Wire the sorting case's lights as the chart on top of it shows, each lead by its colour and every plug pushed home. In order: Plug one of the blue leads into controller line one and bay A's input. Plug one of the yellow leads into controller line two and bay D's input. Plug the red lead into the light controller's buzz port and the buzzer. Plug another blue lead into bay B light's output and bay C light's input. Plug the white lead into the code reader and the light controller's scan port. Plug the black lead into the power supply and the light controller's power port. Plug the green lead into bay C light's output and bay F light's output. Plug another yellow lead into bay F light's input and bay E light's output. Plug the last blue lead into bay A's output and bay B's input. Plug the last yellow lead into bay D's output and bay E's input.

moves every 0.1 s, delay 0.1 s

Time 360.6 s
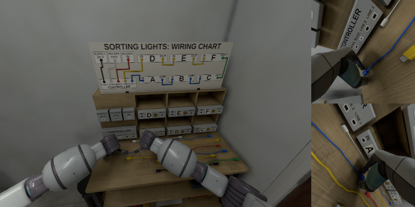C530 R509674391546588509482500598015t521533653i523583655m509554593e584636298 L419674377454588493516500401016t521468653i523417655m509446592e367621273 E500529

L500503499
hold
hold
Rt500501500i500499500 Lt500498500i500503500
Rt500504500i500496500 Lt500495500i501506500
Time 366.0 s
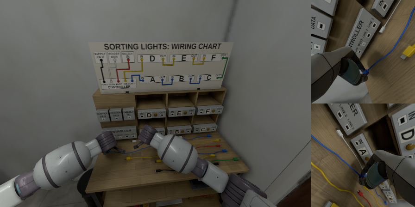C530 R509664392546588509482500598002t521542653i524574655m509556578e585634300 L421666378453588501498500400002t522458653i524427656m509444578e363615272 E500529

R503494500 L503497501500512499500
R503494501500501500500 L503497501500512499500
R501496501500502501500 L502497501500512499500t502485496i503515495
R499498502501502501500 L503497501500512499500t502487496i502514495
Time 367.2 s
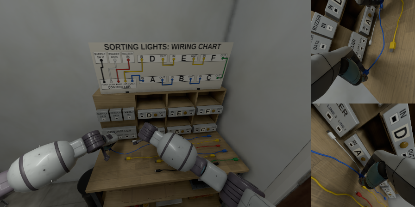C530 R509662394543590508491496600002t522542653i524574655m509556578e583634300 L425662381460588525447500415002t522458653i524427656m509444578e352604265 E500529

R499500503502502501500 L503497502499513499500t502486496i502515495
R499500502502502501500 L502497502499512499500t502484495i503517494
R498500502501503502500 L505497502500512499500t502482495i503519494
R498500502501503502500 L510499503500512499500t503480493i504521492
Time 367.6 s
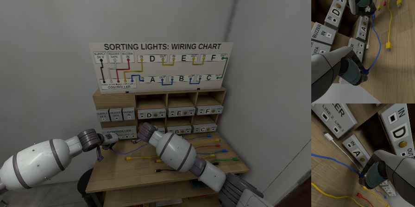C530 R509662395541591508495493600002t522542653i524574655m509556578e581634300 L427660382465588531433500426002t522458653i524427656m509444578e350600264 E500529

R499500503501503501500 L515500505500512500500t502486496i502515495
R500500503501503501500 L519501507500512500500t502488497i502513496e504496512
R500499503502503502500 L522501508500513499500
R500499502502503502500 L522500508500513499500t502487496i502515496
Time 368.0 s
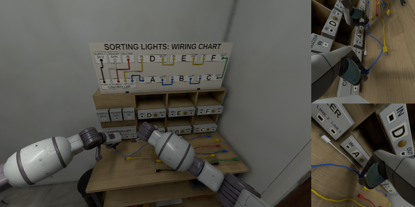C530 R508662396540591508499492600002t522542653i524574655m509556578e580635300 L434661384471588537422500438002t522458653i524427656m509444578e351599267 E500529

R499499502501502501500 L522501507500512500500t502484495i503517494
R498499502501502501500 L521501508500512500500t502482494i503520493
R497500501501502501500 L521501508500512499500t503480493i504522492
R497502501501502501500 L520501508500512499500t502482494i503519493
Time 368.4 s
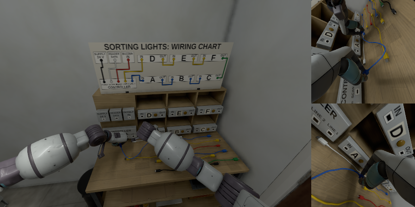C530 R508661397538592508503490599002t522542653i524574655m509556578e579635300 L443661388478588541412500453002t522458653i524427656m509444578e354599273 E500529

R496502500 L521502507499513500500t503480493i504521492
R494502499 L521502507499513500500t502482494i503519493
R493502499 L521501507500512499500t502484495i502516494
R493503499 L521501507500512499500t503482494i503519493
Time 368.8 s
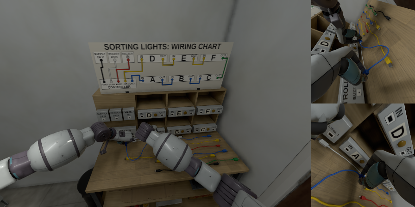C530 R505662396538592508504489599002t522542653i524574655m509556578e577636300 L452661391486589544405500470002t522458653i524427656m509444578e358599279 E500529

R493502499 L520501507500512500500t503480493i504521492
R493502499 L519501508500511500500t502486496i502515496
R494501500 L513503509500508500500t502485496i502517495
R494502500 L507504512500505500500t503483494i503519493
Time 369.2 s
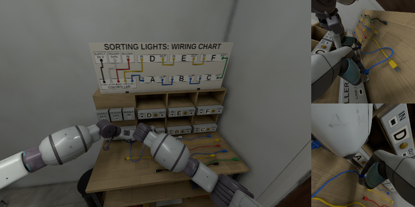C530 R503663396538592508504489599002t522542653i524574655m509556578e575636300 L461662394494588546401500486002t522457653i524427656m509444578e363600285 E500529

R495501500 L501503513t503484495i503518494
R496501499e498498502 L499504513t502488496i502513496
R497501499 L499504511
R498501500 L499503509
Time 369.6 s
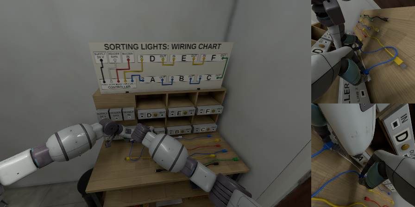C530 R501664396538592508504489599002t522542653i524574655m509556578e573636301 L462664400495589546401500489002t522458653i524427656m509444578e367601289 E500529

L500502506i502513496
L500501503
hold
hold
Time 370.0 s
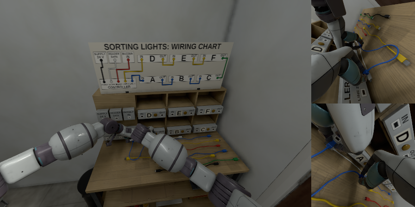C530 R500664396538592508504489599002t522542653i524574655m509556578e573636301 L462665402495588546401500489002t522458653i524427656m509444578e368601290 E500529

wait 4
R500499500
hold
hold
hold
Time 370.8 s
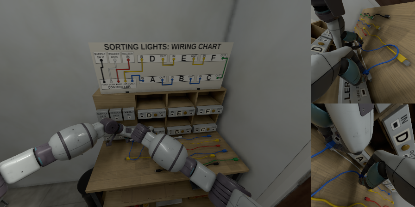C530 R500664396538592508504489599002t522542653i524574655m509556578e573636301 L462665402495588546401500489002t522458653i524427656m509444578e368601290 E500529

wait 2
L500500501500500499500
L500500502500499499500
L500500504500498498500
L499499505501498498500
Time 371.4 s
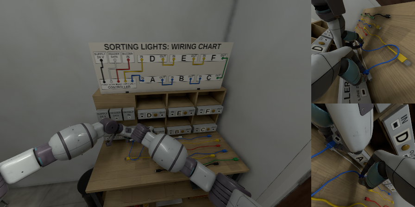C530 R500664396538592508504489599002t522542653i524574655m509556578e573636301 L462665403496588546401502488002t522458653i524427656m509444578e368602290 E500529

L498500505501498498500
L498500504501498498500
L499499504501498498500
L500499503501498498500
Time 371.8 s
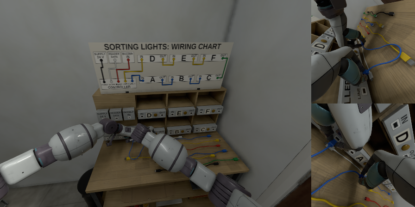C530 R500664396538592508504489599002t522542653i524574655m509556578e573636301 L461664405497588547401505485002t522458653i524427656m509444578e368603290 E500529

hold
hold
L500500500
Rt501511496i501491497
hold
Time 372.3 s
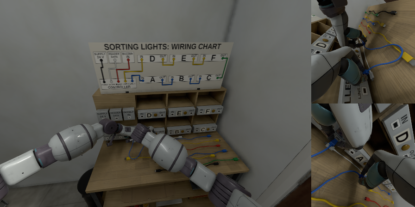C530 R500664396538592508504489599002t522542653i524574655m509556578e573636301 L461664405497588548402506484002t522458653i524427656m509444578e368603290 E500529

hold
hold
hold
hold
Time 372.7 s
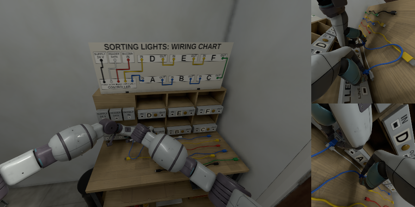C530 R500664396538592508504489599001t522543652i524574655m509556578e573636301 L461664405497588548401506484002t522458653i524427656m509444578e368603290 E500529

L500500501
L500500502
L500500502
L500500502
L500500502
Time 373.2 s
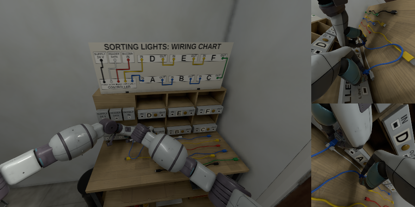C530 R500664396538592508504489599001t522543652i524574655m509556578e573636301 L461665406498588548401506484002t522458653i524427656m509444578e369603290 E500529

hold
hold
hold
L500500501
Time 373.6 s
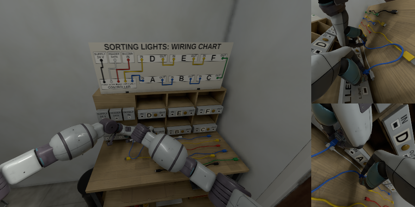C530 R500664396538592508504489599001t522543652i524574655m509556578e573636301 L461664406497588548401506484002t522458653i524427656m509444578e369603290 E500529

hold
L499500502
Lt502485496i502515495e500496502
L499500502t503483495i503518494
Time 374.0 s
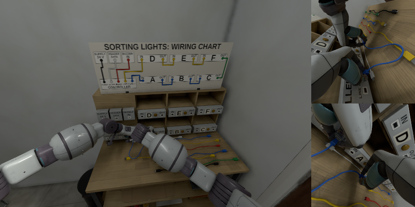C530 R500664396538592508504489599001t522543652i524574655m509556578e573636301 L461665406498588548401506484002t522458653i524427656m509444578e369603291 E500529

L499500503t503481494i504520493
L500501503t503478493i504522492
L499501503t503476492i504524491
Lt502475491i503525489
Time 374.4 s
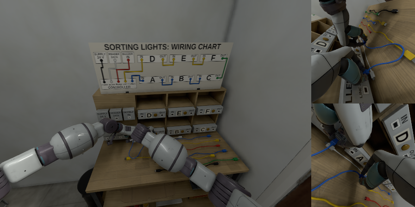C530 R500664396538592508504489599001t522543652i524574655m509556578e573636301 L461664407497588548401506484001t523458653i526428656m509444578e369602291 E500529

L500501502
Lt503476492
hold
hold
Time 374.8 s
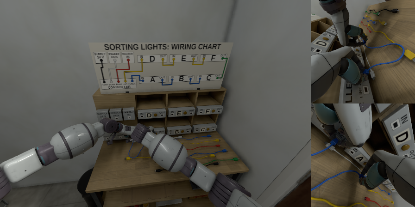C530 R500664396538592508504489599001t522543652i524574655m509556578e573636301 L461665407497588548401506484001t522458653i524428655m509444578e369602291 E500529

hold
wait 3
L500500502
L500500503
L500500504
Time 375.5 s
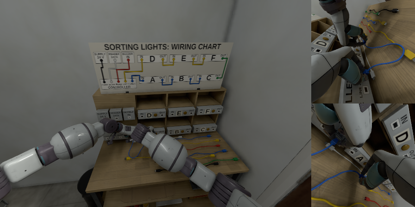C530 R500664396538592508504489599001t522543652i524574655m509556578e573636301 L461665408497588548401506484001t523458653i524428655m509444578e370602292 E500529

L500501505
L499501505
L499501506
L499501506
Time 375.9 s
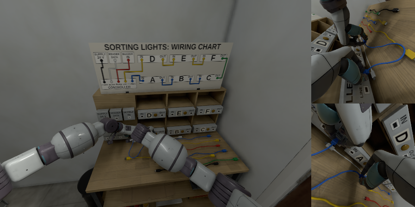C530 R500664396538592508504489599001t522543652i524574655m509556578e573636302 L461664408497588547401506484002t524458653i524428655m509444578e370602292 E500529

L499501506
Lt500475491i504524491
hold
L499502506
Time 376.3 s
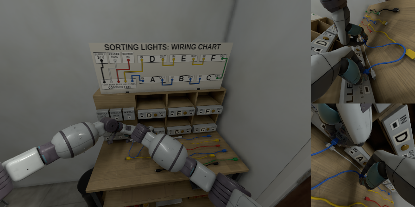C530 R500664396538592508504489599001t522543652i524574655m509556578e573636302 L461664409497588547401506484002t524458653i524428655m509444578e370602293 E500529

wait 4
L499501505
L500501504
L500501503
L500502502
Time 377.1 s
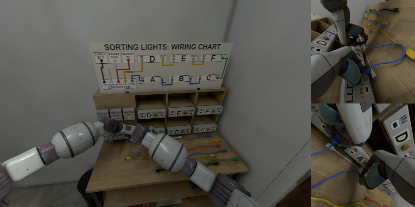C530 R500664396538592508504489599001t522543652i524574655m509556578e573636302 L461664409497588547401506484002t523458653i524428655m509444578e370602292 E500529

L500502500
Rt503510498i502489497 L500501500
L500501499
hold
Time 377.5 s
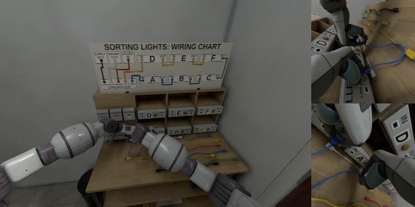C530 R500664396538592508504489599002t522543653i524574655m509556578e573636301 L461665408497588548402506484001t522458653i524428656m509444578e370602291 E500529

Lt501478493i504522492
Lt501485496i503515495
Lt501488496i502512496
hold
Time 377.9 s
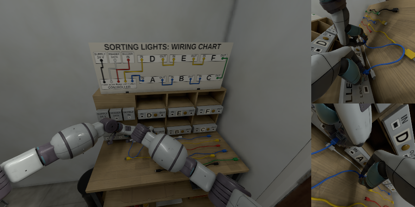C530 R500664396538592508504489599002t522543653i524574655m509556578e573636301 L461665408497588548402506484002t521458653i524428656m509444578e370603291 E500529

Lt501490497i501509497
Lt501496499i501503499
Lt500500501i501500500
Lt500501500i500499500
hold
Lt501500500i500499500
Lt501502500i500497500
Lt500506500i499493500m500502503
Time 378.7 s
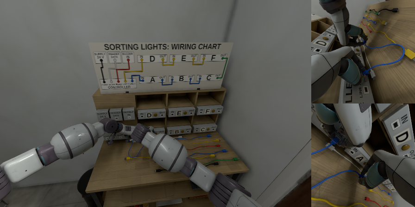C530 R500664396538592508504489599002t522543653i524574655m509556578e573636301 L461665408497588548402506484006t521461654i524425656m509444578e370603291 E500529

Lt500507499i499494499m500501505
Lt500503499m500501510
Lt500499500
Lm500500504
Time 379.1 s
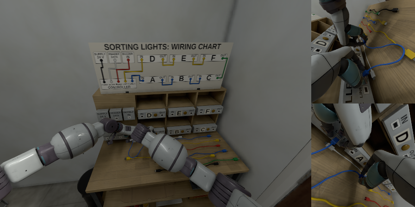C530 R500664396538592508504489599002t522543653i524574655m509556578e573636301 L461665408497588548401506484013t521466653i523419655m509446588e370603291 E500529

Lm500500503
Lm500500503
Li500501500
Lm500500503
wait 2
L500500499
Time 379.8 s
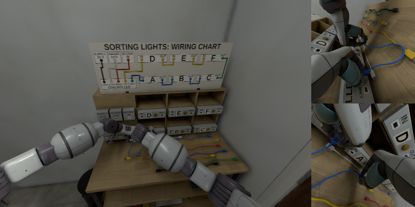C530 R500664396538592508504489599002t522543653i524574655m509556578e573636301 L461665408497588548402506484011t521465653i524420655m509446593e370603291 E500529

L500500498
L501501497
L501501497
L500501497
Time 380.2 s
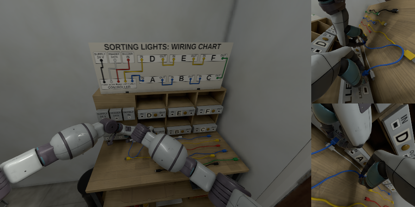C530 R500664396538592508504489599002t522543653i524574655m509556578e573636301 L461665407497588548401506484011t521465653i524420655m509446593e369603291 E500529

hold
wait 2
Lt500496500i500503500
Lt500494500i500504500
Li500505500
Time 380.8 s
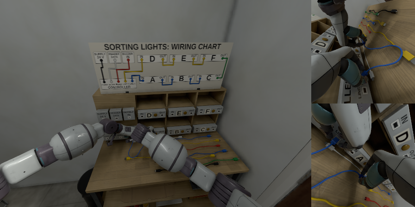C530 R500664396538592508504489599002t522543653i524574655m509556578e573636301 L461665406497588548401506484009t521463654i524421655m509446593e369603291 E500529

Lt500495500i501505500
Lt500500499i501505500
Li501505500
Lt500493498i500504498m500500499
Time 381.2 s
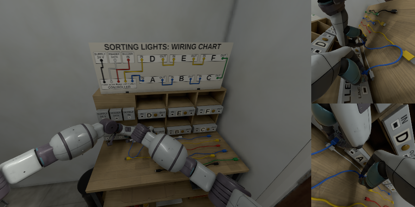C530 R500664396538592508504489599002t522543653i524574655m509556578e573636301 L461665406497588548402506484004t522460653i524426655m509446593e369603291 E500529

Lt501483496i501511496m500500497
Lt502475492i503519492m500501496
Lt503475492i504521492m500500496
Lt503477492m500500496
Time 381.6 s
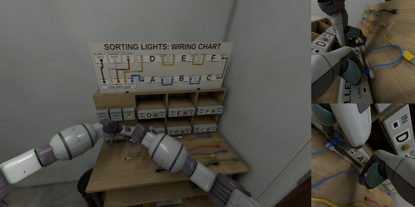C530 R500664396538592508504489599002t522543653i524574655m509556578e573636301 L461665406497588548402506484000t521457653i524427655m509446590e369603290 E500529

R500500500 Lm500500496
Li503522491m500500496
Lm500500496
hold
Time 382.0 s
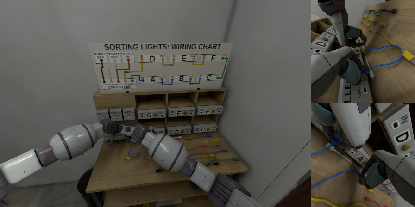C530 R500664396538592508504489599002t522543653i524574655m509556578e573636301 L461665406497588548402506484000t522457653i525427655m509446585e369603290 E500529

Lm500500496
L501500501
L500500502
L500500503m500499498
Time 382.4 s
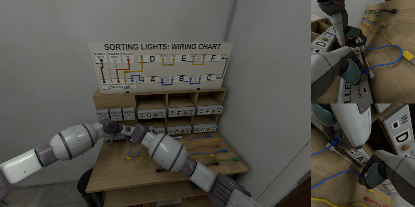C530 R500664396538592508504489599002t522543653i524574655m509556578e573636301 L461665407497588548402506484000t522457653i524427654m509446580e369603291 E500529

L500500504
L500500504
L500500505
L499501505
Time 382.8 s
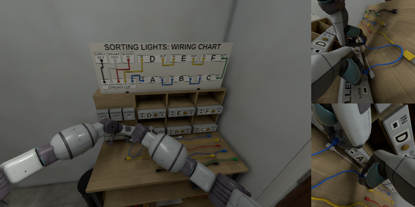C530 R500664396538592508504489599002t522543653i524574655m509556578e573636302 L461665407497588547401506484001t523457653i524427654m509445579e370603291 E500529

Rt501510497i501490497 L499501505
hold
hold
hold
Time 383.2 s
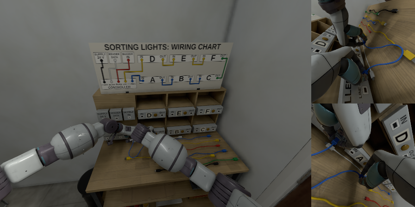C530 R500664396538592508504489599002t522543653i524574655m509556578e573636302 L461665408497588547401506484001t523457653i524428654m509445579e370603292 E500529

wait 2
L500500503
L500500501
L500501499t500477492i504521492m500499500
L500501498
L501500497
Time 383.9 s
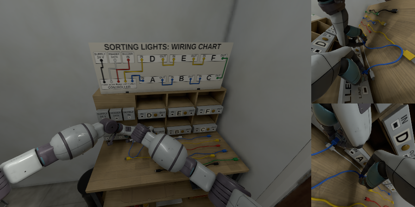C530 R500664396538592508504489599002t522543653i524574655m509556578e573636301 L461665407497588548402506484001t522457653i525427655m509444579e369603291 E500529

L501500496
L502500496
hold
hold
L502500497
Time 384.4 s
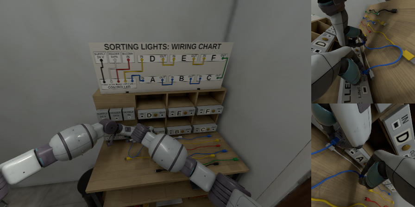C530 R500664396538592508504489599002t522543653i524574655m509556578e573636301 L461665406497588548402506483001t520457653i525427655m509444579e369603290 E500529

L502500498
L502500499t504477492
L501500499
L501500499
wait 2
Lt502488496i501511496
Lt499500500i500501500
Lt500501500i500499500
hold
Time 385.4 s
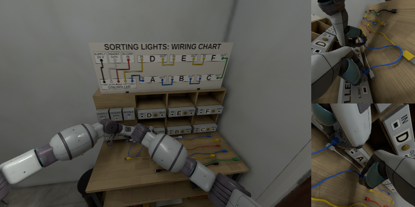C530 R500664396538592508504489599002t522543653i524574655m509556578e573636301 L461665406497588548402506484004t520459653i525426655m509444579e369603290 E500529

Lt501500500i500499500
Li500499500
Lt501504500i500495500m500500501
Lt501507499i499493500m500501506
Lt501507499m500502509
Lt500503500i498497500m500502509
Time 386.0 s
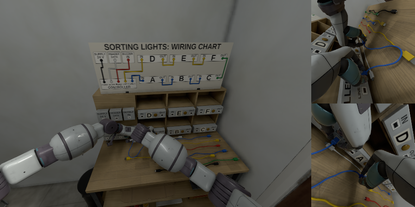C530 R500664396538592508504489599002t522543653i524574655m509556578e573636301 L461665406497588548401506484012t521465653i524420655m509445583e369603290 E500529

Li499499500m499500507
Lm500500503
Lm500500503
Lm500500502
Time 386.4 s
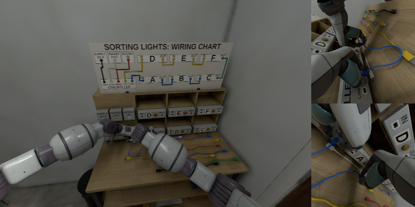C530 R500664396538592508504489599002t522543653i524574655m509556578e573636301 L461665406497588548401506484014t521466653i523418655m509446592e369603290 E500529

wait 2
L500499500
R500500500500499500500 L500498499
R500500500500498500500 L500495498
R500499499500497500500 L500493497
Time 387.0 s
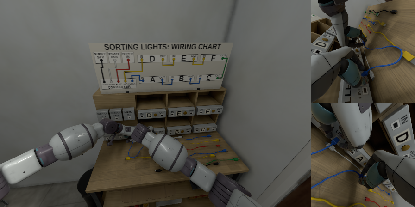C530 R500664396538592509503489599002t522543653i524574655m509556578e573636301 L461664406497588548402506484014t521466653i523418655m509446592e369603290 E500529

R500499499500496500500 L500490496
R500499500500494500500 L500488495
R500499500500493500500 L500487495500499500500
R501499499500492500500 L499488495500498500500
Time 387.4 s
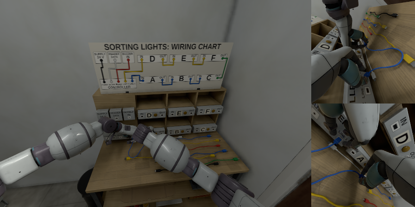C530 R500663396537592512495489599002t522543653i524574655m509556578e576636301 L461659404497588548402506483014t521466653i523418655m509446592e367601289 E500529

R502499499500491501500 L494491494500495500500
R501499499500490501500 L489495493499491500500
R501498499500489500500t502512496i502489496 L486498492499488500500e488496490
R501499499500488500500t502511497i502490497 L485498492500488500500
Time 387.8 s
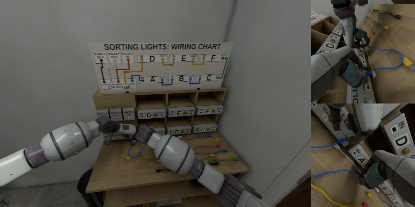C530 R500663396535592516483489598002t522543653i524574655m509556578e580635300 L458657402493588547404506474014t521466653i523418655m509446592e364600287 E500529

R501499500500488501500i502489497e520495499 L485497493501488500500
R502497500500488501500t501510497i501490497 L486495494501487500500
R502497499499488500500t502512496i502487496m500500501 L486496493500487500500
R502500499499487500500t502515495i502485495 L487498492499487500500
